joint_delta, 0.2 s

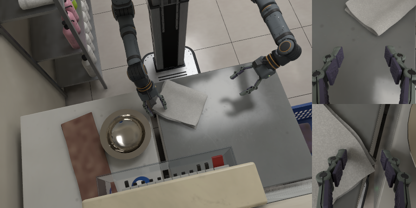R joints -12 2 110 15 -73 170, 457 -177 45, 41 21 -89, 21 -97 -13, 58. L joints 2 27 100 73 -86 109, 465 174 145, 14 -73 -67, -98 -20 1, 70. Torso joints 855. Camera 867 -202 1196, -35 2 -94, 21 98 -6

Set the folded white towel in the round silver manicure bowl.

R489520504534522445500 L500499500499500500500
